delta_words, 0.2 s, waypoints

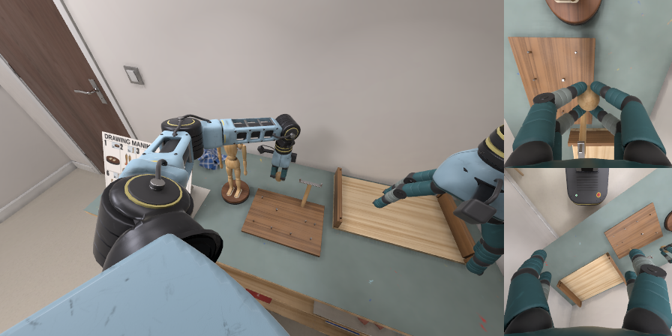R 277 274 145, 0 100 0, -62 0 78, 112, tips 19 -66 131, 19 66 131, -19 66 131, -19 -66 131. L 107 555 498, 0 100 1, 32 -1 95, 4, tips 19 11 130, 19 -9 129, -19 -9 130, -19 9 129. Base. Head 52 46. Camera 709, 0 72 70, 100 0 0

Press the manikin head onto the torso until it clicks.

R right 0 L left 1 up 95 near 1 tipaway 0 close 4t499496498i500502499m500504498r500497499 B500500500 E496500
